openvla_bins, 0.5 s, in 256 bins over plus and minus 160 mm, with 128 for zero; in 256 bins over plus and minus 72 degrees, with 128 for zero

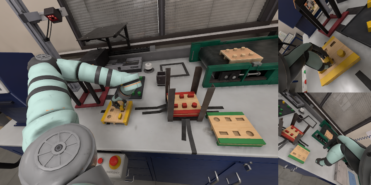R 322 -75 125, 16 74 65, 25 -67 70, 26, tips 13 13 104, 13 66 105, 5 36 62. L -97 78 596, 16 73 67, 98 -1 -22, 15, tips 13 -25 104, 20 -52 105, 6 -53 104. Base. Head 46 33. Camera 498, -15 -74 -65

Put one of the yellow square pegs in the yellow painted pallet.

128 128 128 128 128 128 84 128 128 128 128 128 128 128 128 128 128 137 136 130 127 127 1 128 128 128 128 128 128 128 128 128 128 128 128 128 128
